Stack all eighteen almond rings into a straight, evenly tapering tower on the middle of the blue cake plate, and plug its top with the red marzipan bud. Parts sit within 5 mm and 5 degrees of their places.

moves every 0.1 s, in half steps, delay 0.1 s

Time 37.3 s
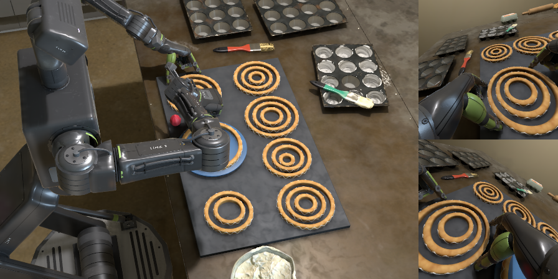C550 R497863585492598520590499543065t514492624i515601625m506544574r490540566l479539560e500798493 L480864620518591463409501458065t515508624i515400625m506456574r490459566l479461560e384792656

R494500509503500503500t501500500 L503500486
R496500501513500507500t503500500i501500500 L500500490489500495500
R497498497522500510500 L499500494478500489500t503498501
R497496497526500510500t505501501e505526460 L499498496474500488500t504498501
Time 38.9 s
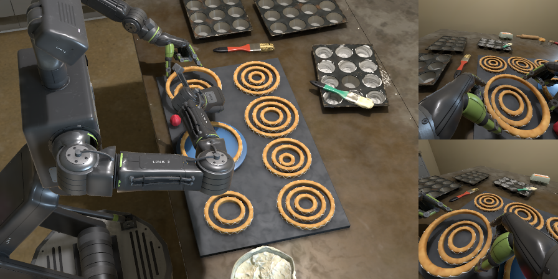C550 R497855585479586547591499542066t512490623i514598626m506544572r490540564l479539558e502802478 L481855620529573439409500458069t511512623i514400625m506456568r490459561l479460555e378788655

R511476447t503503502i501502500m500500497l500500498 L513478437i501500500m500500501r500500501
R514476423t503503501m500500498r500501499e502476424 L518476416t504495502
R520480410t503502501i501502500m500500501e497474411 L523478403t504493502l500501501
R523484403r500500501l501500501e489478401 L527480395t504491503i502503501
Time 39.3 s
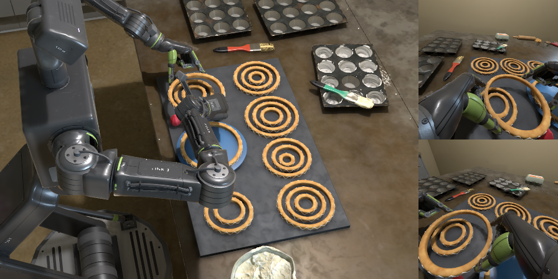C550 R500851572479585548591499542067t512490623i514600625m506544569r490541562l478540556e503799467 L484851607529573439409501458069t512512623i513400625m506456569r490459561l479460555e381790655

R523488396t504501501e480478396 L526484393m500500499r500499499l500500499
R521490396m500500501r500500502l500500502 L524488391t503493502m500500498
R519496397t504502501m500500501 L525494389t503493502r500499498
R518502399t504505502i501498501 L525498389e617552483
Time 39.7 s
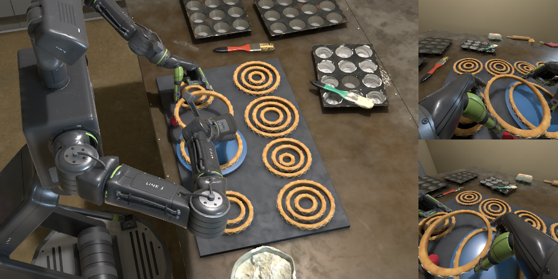C550 R506849548479585548591499542068t512489623i514600625m506544571r490541564l478539558e497794439 L490849582529573439409501458067t512510623i514401626m506456567r490458560l478460555e403800657

R515510411t504507502i502496501m500500499r500500498l500500498 L522508398m500500499l500499499e611550475
R512518425m500500497r500500497 L519518414t504494502i501502501e594550469
R506522450t505505502 L512524441i501501501e564540472
R500524475t505503501i502497501m500500497r500501498l501501498 L506526466m500500501l501500500
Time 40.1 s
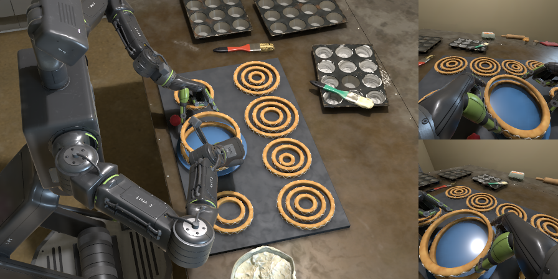C550 R510853531479585548591499542067t512491624i513601625m506544569r490541561l478539556e488794424 L494853565529573439409501458067t511510623i514400625m506456566r490458559l478459554e422809651

R498516493t505502501i502497501m500500499l501501499 L501518486i501503501
Rt504501501i501498501m500500501r499500500l501500500
Rm500500502r500499502l500500501 Lt505496502i501503501r499501501l500501501
R493498502t504501501i502498501m500500502l500499502 Lt505495502i501504501
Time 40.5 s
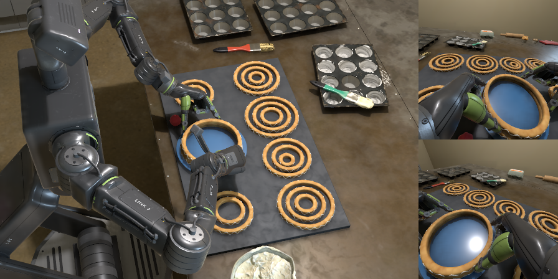C550 R510856530479585548591499542068t512490624i513602625m506544569r490541561l479540555e487795423 L495856564529573439409501458067t511509624i514399625m506456567r490458559l479459554e423811650

Rt504503501i502495501m500500502r500500502 Lt505494502i501504501
R495498505t504505502i502493502m500500499r500501499l501500500 L501500496m500500499r500499499l500500499
R496500507i502495502m500500498l500501498 L501502496
R496502507t504504501i502497501r500501498 L501504494
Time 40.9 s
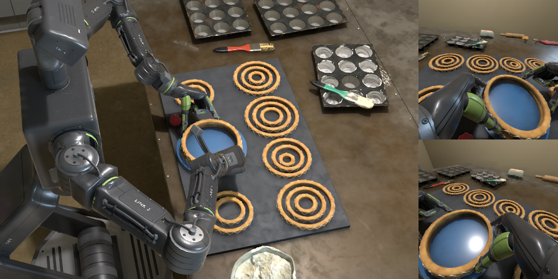C550 R510856530479585548591499542067t512490623i513601625m506544570r490541562l479540556e487795423 L495856564529573439409501458067t511510623i514401626m506456567r490459560l478460554e423811650

R496504507t504502501i502497501l500500499 L499506494
Rt505505502i502496502
Rt505505502i502498501 Lt504493502i501501500
R496498499t502503501i501499500 L496498499t502497501i501500500
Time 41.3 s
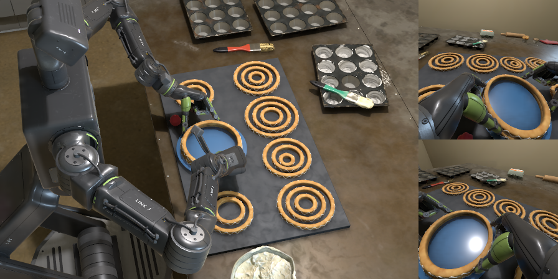C550 R511857530479585548591499542068t511489623i513600625m506544568r490542560l478540555e488796424 L495857564529573439409501458067t511510623i513401626m506456567r490458559l478460554e423812650

R502498492t500499500i500500499 L493498504t500501500i500499500
R505496489t500497499i500502499 L491496510t500503499i500497499
R505496487t500496498i500506498 L491494512
R504496491t501497499m500500502r500500502l500500501 L494494509t501501500i501495499m500500503r500500502l500500502
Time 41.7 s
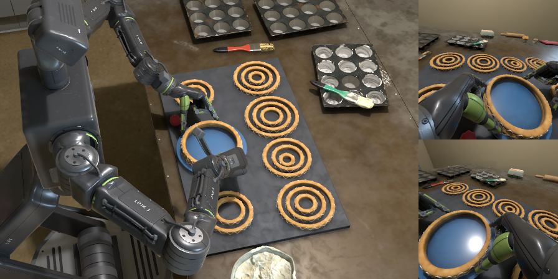C550 R512857528478585548590499543068t512487622i514598626m506544568r490542560l478540555e487795422 L493857566529573438409501458068t512512623i513402626m506456567r490458559l478460554e420811651

Rt502499500i501507498m500500504l500499502 Lt502500500i501494498m500501505r500500503
Rt502501501m500500505l500499504 L498498501t502500500m500500505
Rt502502501r500500502l501499503 Lt502500500i501497499m500500504r500500502l500500502
Rm500500502 Lm500500503r500500502
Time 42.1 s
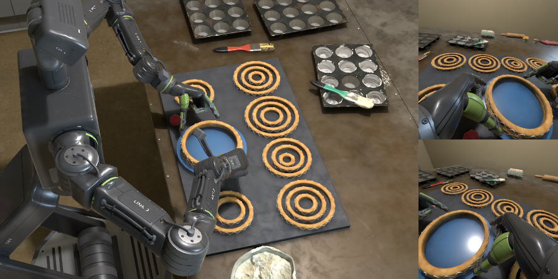C550 R512857528478585548590499543072t514486622i515603625m506543573r490542562l478539558e486794422 L493857567529573438409501458071t513513623i514396624m506456572r490458562l478460556e420811652

Rr500500502l500500501 Lr500500502
Rm500500501 Lr500500502l501500502
Rr500499501 L498500501
Ri501502499r500499501 Lr500501501
Lr500501501l500501501
Rr500499501
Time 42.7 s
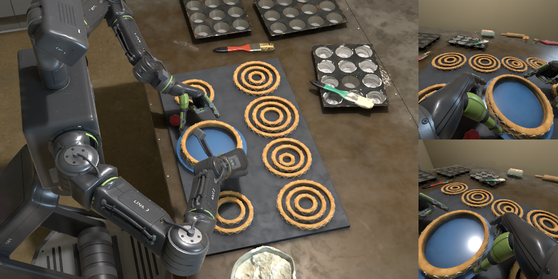C550 R512857528478585548590499543071t515487623i515603625m506543574r490541565l478539559e486794422 L493857567529573438409501458072t514513623i515395624m506457574r490459565l479460559e419811652

Lr500501501
hold
Lt501500500
Ll501500500
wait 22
R502486500 L500486500
R507472504t500505502i499500500e506476508 L505472505t500495502i500504502
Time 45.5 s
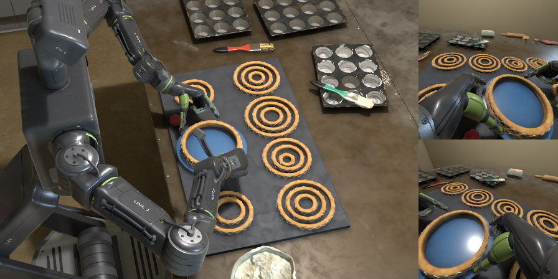C550 R512857528478585548590499543070t515487623i516601625m506543574r490540566l478539559e487794422 L493857567529573438409501458072t515513623i515395624m506457574r490460566l479461559e419810652

R518462512498502500500i500497501m500500499r500500499 L521458515506502501500
R531458524494506499500i499501500m500501500r499500500 L541450524510504502500i500503501
R546462538492508498500m500500501 L561456537515508506500
R556472549491510496500i500502499m500500501r500500501 L575470547519510507500e534452496
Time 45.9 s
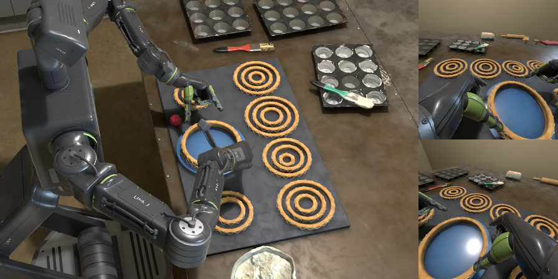C550 R518849532480587546592499540065t515492624i515600626m506544574r490540566l478539559e491787428 L500848571527577442408502460064t515508624i515400626m506457574r490460566l479461559e422803653

R563484552491510496500 L581484548519510507500e539456493
R566494551491510496500 L581494548519510507500
R566504551489510495500e532492580 L583504547519510507500
R566510551489512495500e529498583 L585510547519508505500
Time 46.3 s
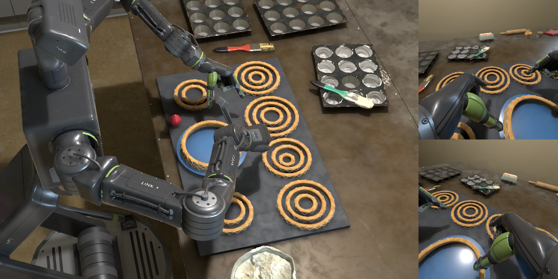C550 R531846541485590542594500534063t515492624i515597626m506544575r490540566l478539559e497785440 L515846581519584450406502467064t515508624i515400626m506457574r490460566l479461559e429796651

R563514552491512496500e523502582 L587516548521508505500
R560520549491510496500e519510583 L583520547521510505500
R556524542491508496500e513514575 L574526545517508506500
R551520537495508495500e510516570 L560526539514506503500
